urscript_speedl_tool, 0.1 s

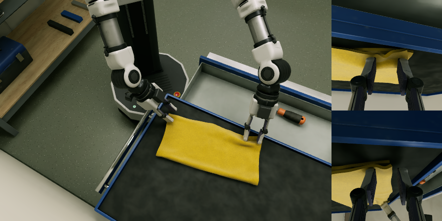R -26 776 414, 55 83 -12, 29 -5 96, 30. L 240 774 321, -16 82 -55, 96 0 -27, 30. Camera 1766, -5 88 48, 100 5 0

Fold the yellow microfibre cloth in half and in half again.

speedl(in_tool([-0.002, 0.024, -0.001, 0.00, 0.00, 0.00]), a=5) # right
rq_move(159) # right
speedl(in_tool([-0.003, 0.025, 0.000, 0.02, 0.02, -0.01]), a=5) # left
rq_move(158) # left
